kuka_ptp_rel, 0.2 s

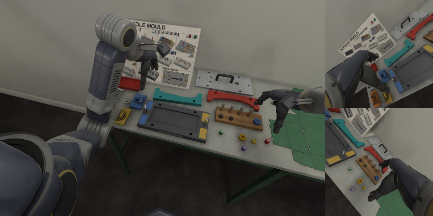R joints 46 59 -56 99 53 -87 6, 534 -197 173, 0 0 -100, 91 42 0, 96, tips 15 -12 123, 23 106 124, 6 106 125, -10 40 66, -21 39 60. L joints 25 53 -24 105 23 -115 14, 516 225 237, 0 0 -100, -100 0 0, 96, tips 15 12 123, 21 -106 124, 4 -106 125, -13 -107 122, -28 -104 102. Torso joints 570. Base. Camera 103 24 607, 60 22 -77, 34 -94 0

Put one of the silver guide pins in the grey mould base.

R: PTP_REL {A1 0.61, A2 -0.22, A3 0.11, A4 0.66, A5 0.20, A6 -0.19, A7 -0.13}
L: PTP_REL {A1 -0.20, A2 0.10, A3 -0.07, A4 0.71, A5 -0.07, A6 -0.59, A7 0.40}
SET_base({forward 38.7, left 35.0, turn_left 1.59})
